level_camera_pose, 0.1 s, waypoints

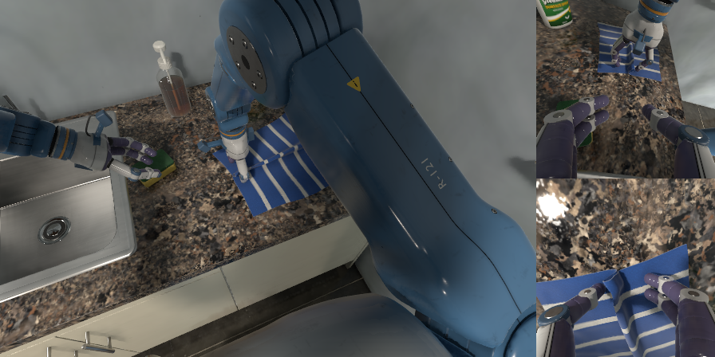R -72 606 454, 1 100 5, -35 -5 94, 53, tips 0 -36 146, 12 33 147, -12 34 147. L -255 504 384, 70 68 23, 47 -20 -86, 45, tips 0 31 145, 12 -30 146, -12 -30 146. Camera 631, 1 82 57, 100 -1 0
R482652363501600505465495594053t500500500i500500500m500500500 L436626346570568523547480414045t500500500i500500500m500500500

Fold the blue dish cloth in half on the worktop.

R482652363501600505465495593056t500500499i500503500m500502499 L436626346570568522547479414045
